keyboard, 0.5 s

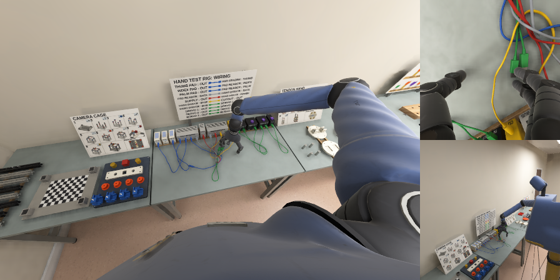R 148 851 585, 0 100 0, -84 0 55, 101, tips 0 -62 177, 15 60 178, -15 61 178. Base. Head -12 52. Camera 883, 0 79 61, 100 0 0

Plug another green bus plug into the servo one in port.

> d8 f1 w1
